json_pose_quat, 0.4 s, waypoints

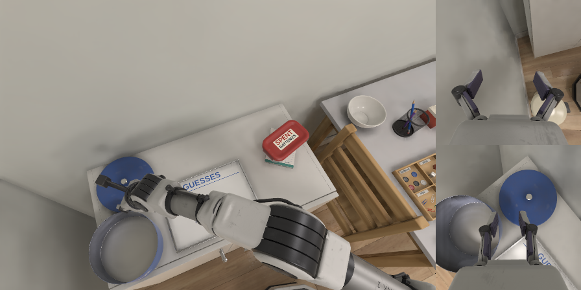R 818 -237 129, 56 7 -82, 14 -99 1, 41. L 601 299 105, 62 -40 -67, -76 -53 -39, 96. Camera 502 -170 865, 17 -41 -90, -92 -39 1
{"right": {"position": [0.818, -0.237, 0.129], "rotation": [0.017, -0.952, -0.070, -0.296], "gripper": 0.041}, "left": {"position": [0.601, 0.299, 0.105], "rotation": [0.004, 0.774, -0.487, 0.405], "gripper": 0.096}}

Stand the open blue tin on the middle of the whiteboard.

{"right": {"position": [0.786, -0.213, 0.127], "rotation": [0.022, -0.962, -0.086, -0.258]}, "left": {"position": [0.601, 0.300, 0.105], "rotation": [0.003, 0.774, -0.487, 0.406]}}
